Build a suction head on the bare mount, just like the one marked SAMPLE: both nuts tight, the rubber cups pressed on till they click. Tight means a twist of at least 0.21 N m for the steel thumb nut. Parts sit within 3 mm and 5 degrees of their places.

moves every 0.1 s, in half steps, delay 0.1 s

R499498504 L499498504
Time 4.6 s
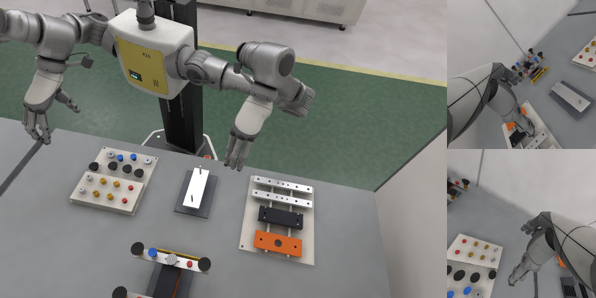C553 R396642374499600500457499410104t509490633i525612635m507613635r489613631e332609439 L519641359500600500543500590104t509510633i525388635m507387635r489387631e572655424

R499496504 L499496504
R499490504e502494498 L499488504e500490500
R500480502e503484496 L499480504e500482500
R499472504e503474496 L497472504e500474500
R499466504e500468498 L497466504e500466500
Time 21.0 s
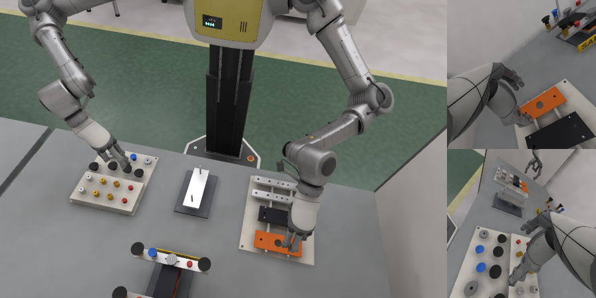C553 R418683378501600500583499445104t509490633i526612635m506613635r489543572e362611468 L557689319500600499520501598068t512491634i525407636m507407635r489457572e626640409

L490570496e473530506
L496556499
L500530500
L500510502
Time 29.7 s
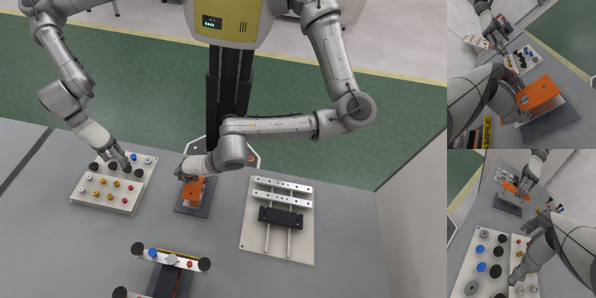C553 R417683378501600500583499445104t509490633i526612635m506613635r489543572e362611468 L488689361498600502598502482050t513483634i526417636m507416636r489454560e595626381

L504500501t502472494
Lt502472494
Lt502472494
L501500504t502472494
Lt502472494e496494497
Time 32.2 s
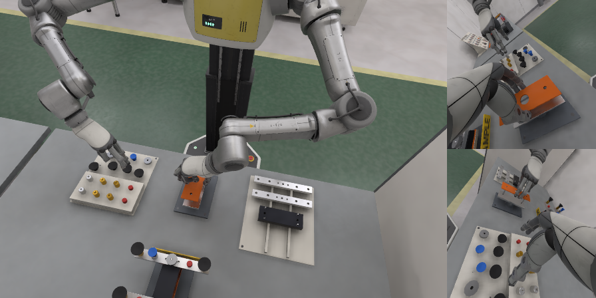C553 R418683378501600500583499445104t509490633i526612635m506613635r489543572e362611468 L488690361498600502598502482050t513483634i526417636m507417635r489454560e595626381

L502502502t503471494
Lt503471494
Lt503471494
Lt503471494
Lt503471494
Lt503471494
L502494500500498500500t503471494
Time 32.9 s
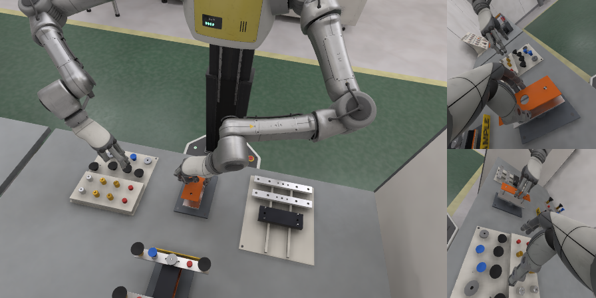C553 R417683378501600500583499445104t509490633i526612635m506613635r489543572e362611468 L488690361498600502598502482050t513483634i526417636m507417635r489454560e595626381

L502490500502498498500t503471494
L500488500507500497500t503471494
L500490498511500498500t503471494
Lt503471494
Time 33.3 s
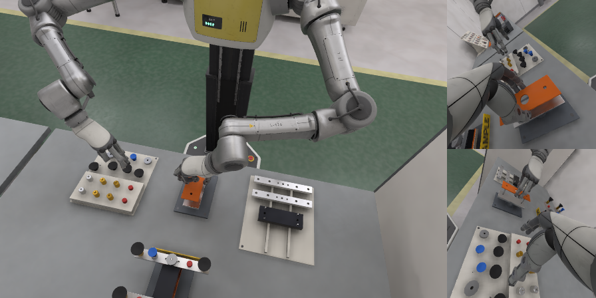C553 R417683378501600500583499445104t509490633i526612635m506613635r489543572e362611468 L487688361500600505598501483050t513483634i526417636m507416635r489454560e594625380

L504498501502500498500t503471494
L504498503t503471494
Lt503471494
Lt503471494
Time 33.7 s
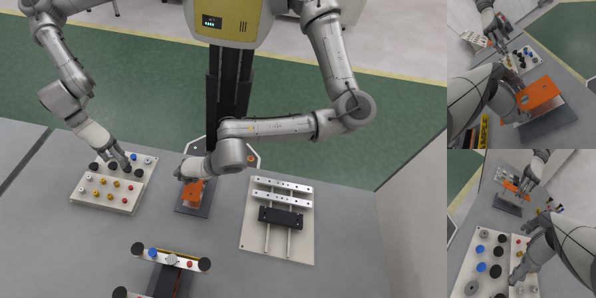C553 R418683378501600500583499445104t509490633i526612635m506613635r489543572e362611468 L488688361501600507599500483050t513483634i526417636m507416635r489454560e593624380

L504498503495500503500t503471494
L503500505491500505500t503471494
L505502505493500503500t503471494
L506502503t503471494
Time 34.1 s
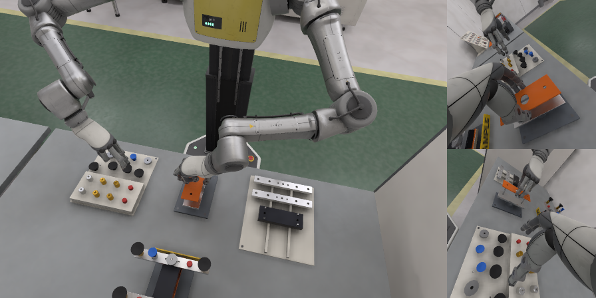C553 R417683378501600500583499445104t509490633i526612635m506613635r489543572e362611468 L488689361499600504598502483050t513483634i526417636m507416635r489454560e595625381

L504500501498500502500t503471494
L504500503t503471494
Lt503471494
L501498504t503471494
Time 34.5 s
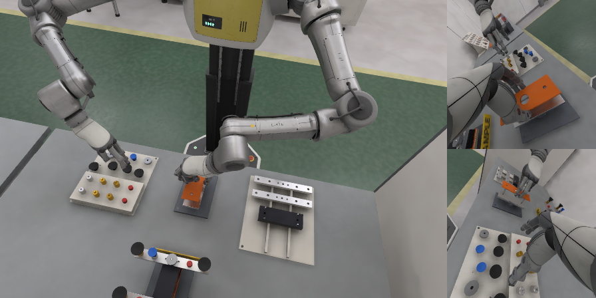C553 R417683378501600500583499445104t509490633i526612635m506613635r489543572e362611468 L488689361498600502598502483050t513483634i526417636m507416635r489454560e595626381

L499498504t503471494
L500500502t503471494
L500500500t504471494
L500500498t504471494
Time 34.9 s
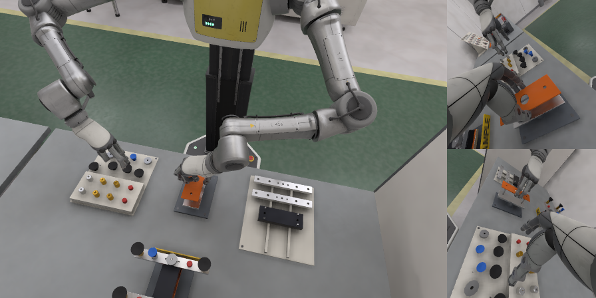C553 R418683378501600500583499445104t509490633i526612635m506613635r489543572e362611468 L488689362498600502598502483050t513483634i526417636m507416635r489454560e595626381

Lt504471494i498513497
Lt504471494
L502500500t504471494
L504502503t504471494
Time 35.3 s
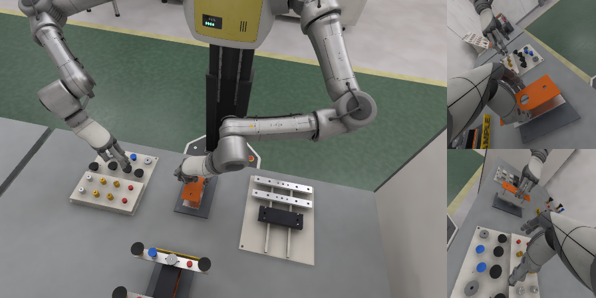C553 R418683378501600500583499445104t509490633i526612635m506613635r489543572e362611468 L488689361498600502598502483050t513483634i526417635m507416635r489454560e595626381

Lt504471494
Lt504471494
Lt504471494
Lt504471494
Lt504471494
L502494502t504471494
L502490502t504471494
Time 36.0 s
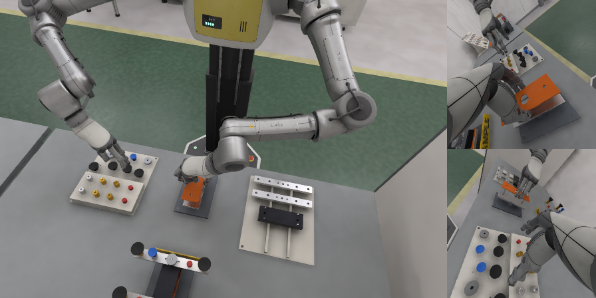C553 R417683378501600500583499445104t509490633i526612635m506613635r489543572e362611468 L488690361498600502598502483050t513483634i526417635m507416636r489454560e595626381

L504490503496500501500t504471494
L504492503493500503500t504471494
Lt504472494
Lt504472494
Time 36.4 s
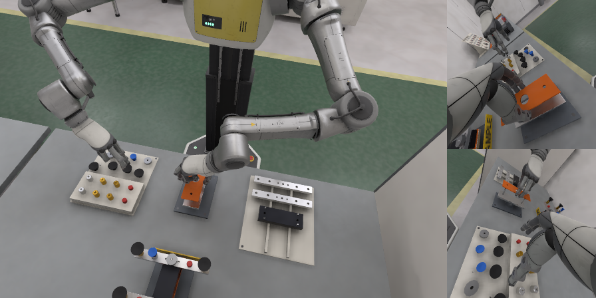C553 R417683378501600500583499445104t509490633i526612635m506613635r489543572e362611468 L488688361497600500598503483050t513483634i525417635m507416636r489454560e596626382

L502498502498500500500t504471494
Lt504471494
Lt504471494
L504498503t503472494
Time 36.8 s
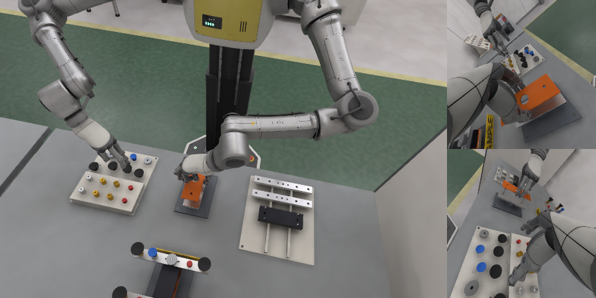C553 R417683378501600500583499445104t509490633i526612635m506613635r489543572e362611468 L488688361497600499598502483050t513483634i525417635m507416636r489454560e596626382

Lt503472494
L504498503t503471494
L504500503t503471494
Lt503471494
Lt503471494
Lt503471494
Lt503471494
Lt503471494
Lt503471494
L502500502t503471494
L502502502t503471494
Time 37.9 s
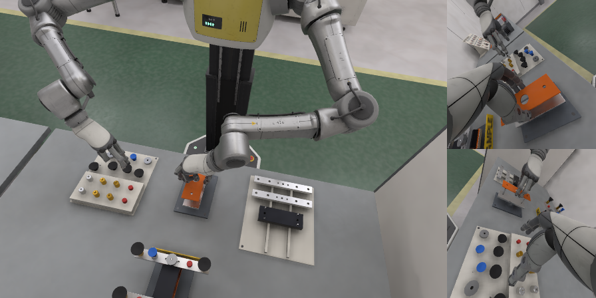C553 R417683378501600500583499445104t509490633i526612635m506613635r489543572e362611468 L488688361497600499598502483050t513483634i525417635m507416636r489454560e597626382

L504502503t503471494
L503500505t503471494
L501500504t503471494
L499500504t503471494
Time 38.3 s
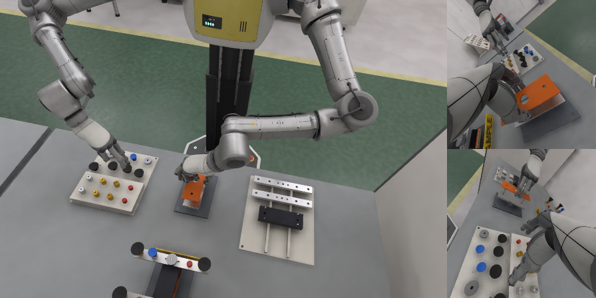C553 R417683378501600500583499445104t509490633i526612635m506613635r489543572e362611468 L488689362497600499598502483050t513483634i525417635m507416636r489454560e597626382

L500498502t503471494
L500498500t503471493
L500498498t503471493
L502500498t503471493
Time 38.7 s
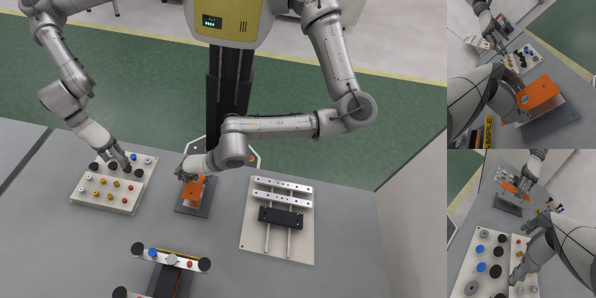C553 R418683378501600500583499445104t509490633i526612635m506613635r489543572e362611468 L488689362497600499598502483050t513483634i525417635m507416636r489454560e596627382

Lt503472494
L506500501t503472494
Lt503472494
L503502505t503472494
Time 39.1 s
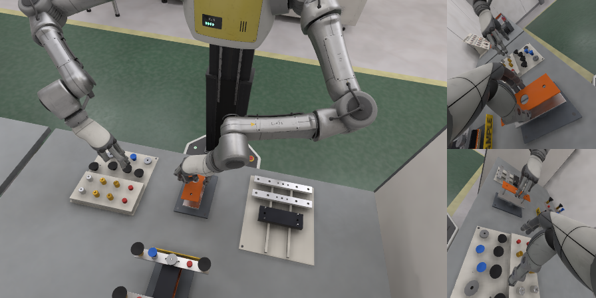C553 R417683378501600500583499445104t509490633i526612635m506613635r489543572e362611468 L488689361497600499598502483050t513483634i525417635m507416636r489454560e596626382

Lt503472494
Lt503472494
L502498502t503472494
Lt503472494
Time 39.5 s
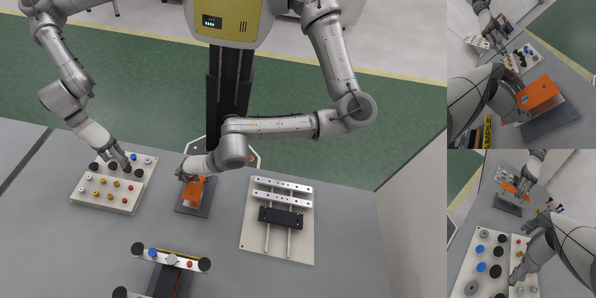C553 R417683378501600500583499445104t509490633i526612635m506613635r489543572e362611468 L488690361497600499598502483050t513483634i525417635m507416636r489454560e596627382

Lt503472494
Lt503472493
Lt503472493
L500498502t503472494
Lt503472494
Lt503472494i499513498
Lt503471493
Lt503471493
Lt503471494
L500506502t503471494
L500514502t503471494
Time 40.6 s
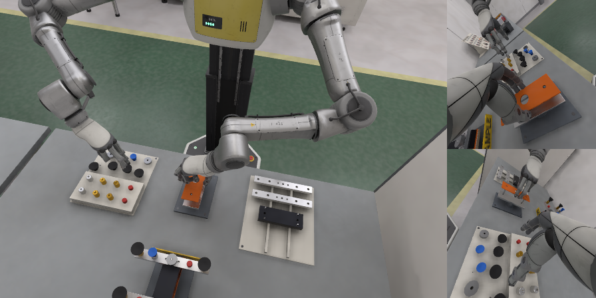C553 R418683378501600500583499445104t509490633i526612635m506613635r489543572e362611468 L488690361497600499598502483050t513483634i526417635m507416636r489454560e596627382

L500512502t503471493
L500506500t503471493
L502502500t503471493
L504502503t503471494
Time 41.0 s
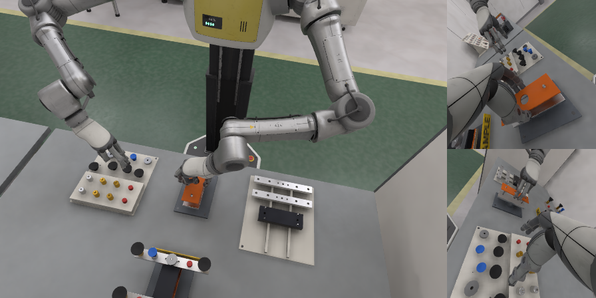C553 R418683378501600500583499445104t509490633i526612635m506613635r489543572e362611468 L488692361497600499598502483050t513483634i526417635m507416636r489454560e595628382

Lt503471494
Lt503471494
Lt503471494
L501500504t503471494
Lt503471494
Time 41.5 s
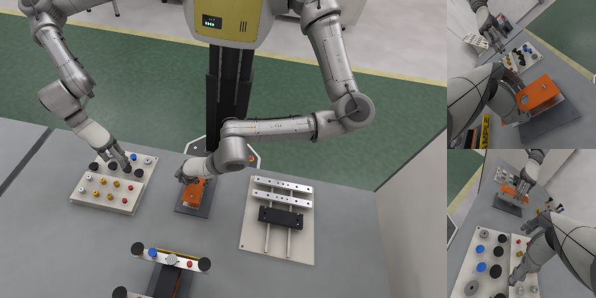C553 R417683378501600500583499445104t509490633i526612635m506613635r489543572e362611468 L488693361497600499598502483050t513483634i526417635m507416636r489454560e596628383

L500500502t503471493
L500502502t503471493
Lt503471493
L500502502t503471494
L502504502t503471494
Lt503471494
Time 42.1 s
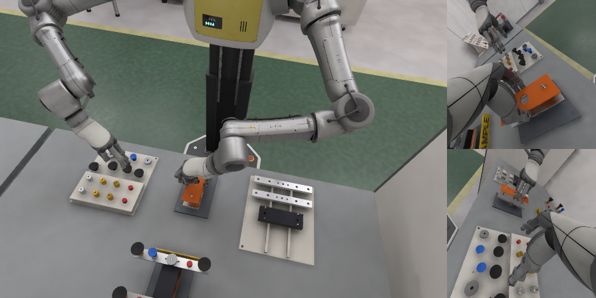C553 R418683378501600500583499445104t509490633i526612635m506613635r489543572e362611468 L488693361497600499598502483050t513483634i526417635m507416636r489454560e595628383

Lt503471494
Lt503471494
Lt503471494
Lt503471494
L502500502t503471494
L502496500t503471494
Lt503471493
L502498500t503471493
L504498503t503471493
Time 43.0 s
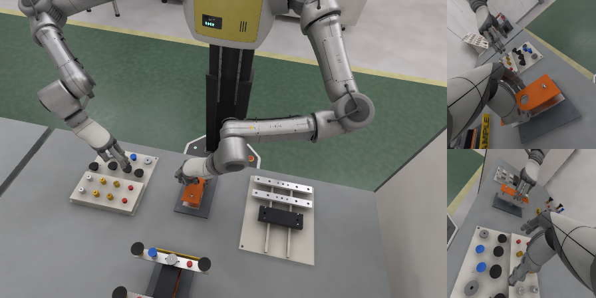C553 R417683378501600500583499445104t509490633i526612635m506613635r489543572e362611468 L488693361497600499598502483050t513483634i526417635m507416636r489454560e595628383

Lt503471494
Lt503471494m499514496
L501500504t503472494
L499500504t503471494
Lt503471494
L500498502t503471493
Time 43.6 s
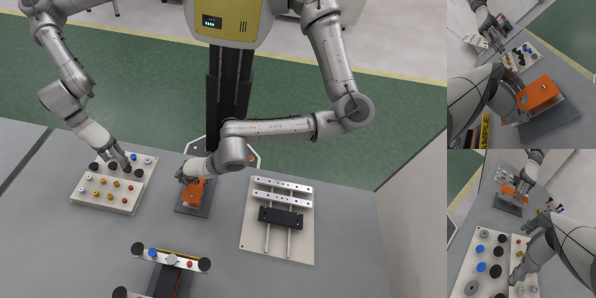C553 R418683378501600500583499445104t509490633i526612635m506613635r489543572e362611468 L488693361497600499598502483050t513483634i526417635m506417635r489454560e596629383

L498498502t503471493
L500498500t503471493
Lt503471493
L502498500t503471494
L504498501t503471494
L506498503t503471493
Lt503471493
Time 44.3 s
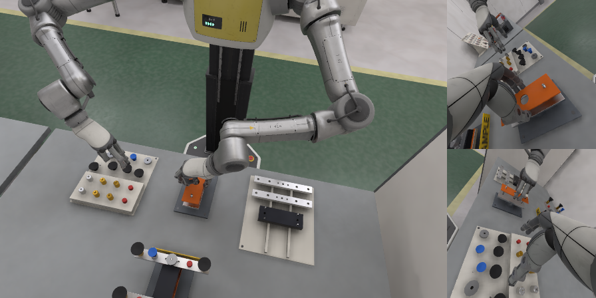C553 R417683378501600500583499445104t509490633i526612635m506613635r489543572e362611468 L488693361497600499598502483050t513483634i526417635m506417635r489454560e596628383

L503500505t503471493
L501500504t503471493
L500500502t503471494
L500500500t503471494
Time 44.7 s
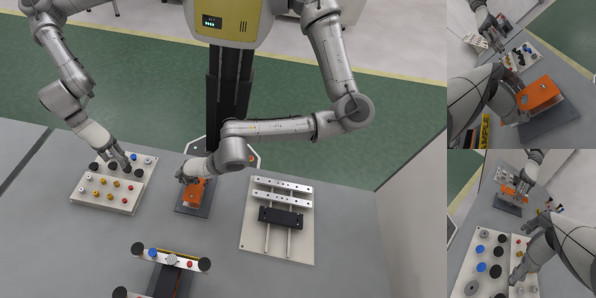C553 R418683378501600500583499445104t509490633i526612635m506613635r489543572e362611468 L488693362497600499598502483050t513483634i526417635m506417635r489454560e596629383

Lt503471494
Lt503471493
Lt503471493
L502500502t503471493
Lt503471494
L502498502t503471494
L502502502t503471494
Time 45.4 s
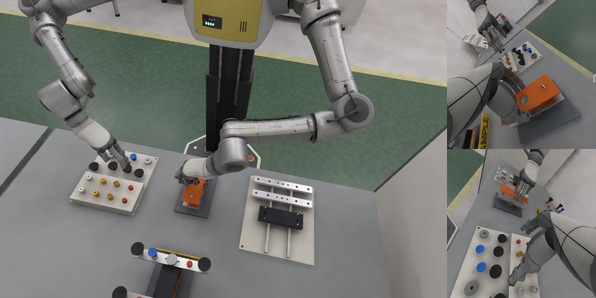C553 R418683378501600500583499445104t509490633i526612635m506613635r489543572e362611468 L488694361497600499598502483050t513483634i526417635m506417635r489454560e595629383

L502512502t503471493
L500520502t503471493
L500524502t503471494
L502524502t503471494
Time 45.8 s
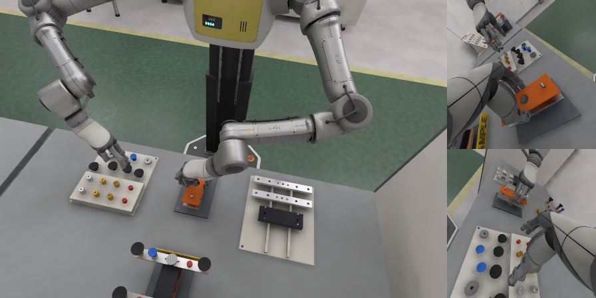C553 R418683378501600500583499445104t509490633i526612635m506613635r489543572e362611468 L488696361497600499598502482050t513484634i526417635m506417635r489454560e595630383

L502524502t503471494
L500516502t503470493
L500506502t503471494
Lt503471494
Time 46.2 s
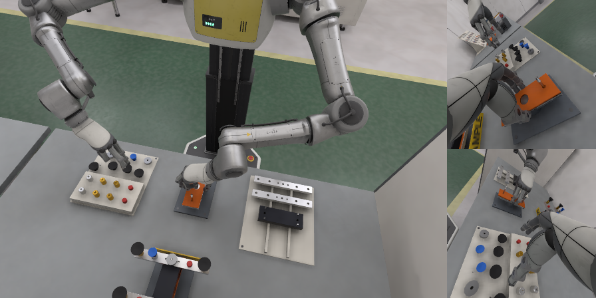C553 R418683378501600500583499445104t509490633i526612635m506613635r489543572e362611468 L488701361498600499598502483050t513484634i526417635m506417635r489454560e594632385

Lt503471494
Lt503471494
Lt501485498i499506499m500507498
Lt500499500i500500501m500501500
Lt500501500i500499500m500499500
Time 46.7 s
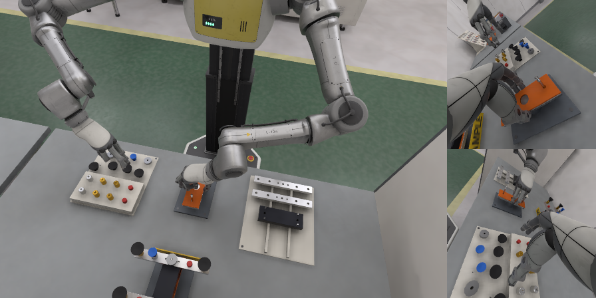C553 R418683378501600500583499445104t509490633i526612635m506613635r489543572e362611468 L488701361498600499598502483051t513484634i526417635m506417635r489454560e594633385

hold
Li500499500m500499500
Lt500499500i500498500m500498500
Lt499503500i500495500m500495500r500500501
Lt499506500i500492500m500492500r500502505
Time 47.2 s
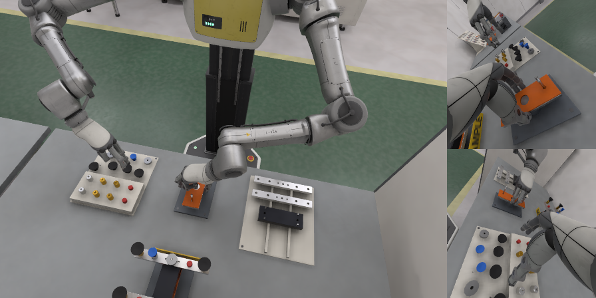C553 R417683378501600500583499445104t509490633i526612635m506613635r489543572e362611468 L487701361498600499598502483055t512487634i526415636m507415635r489454560e594633385

Lt499507500i500493500m500493500r500503507
Lt499503500r500503507
L504498503r500501506
Lt500499500
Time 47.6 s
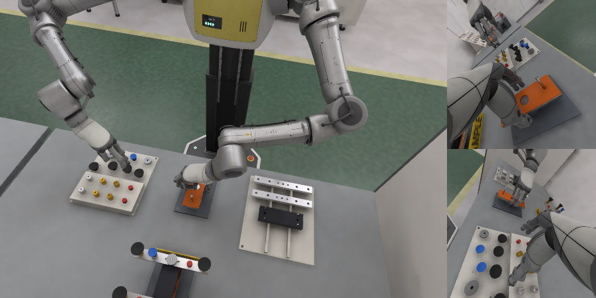C553 R417683378501600500583499445104t509490633i526612635m506613635r489543572e362611468 L487701361497600499598502483070t511493634i526407635m507407635r489457567e594633385

L506484501500496500500t500499500
L514456498500492500500t500499500r500500501
L530452493500484500500
L549470488502474500500
